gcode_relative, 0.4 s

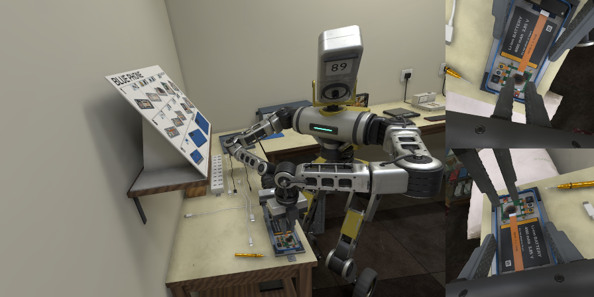R 448 32 33, 50 66 -57, 80 -60 0, 68. L 475 87 59, -1 -3 -100, -88 47 -1, 16. Base. Camera 899 425 612, -51 -75 -41, -77 62 -17

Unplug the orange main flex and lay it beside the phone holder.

T2 G91 G1 X-2.7 Y-8.4 Z-16.2 A1.4 B-0.5 C-7.3 S15.8
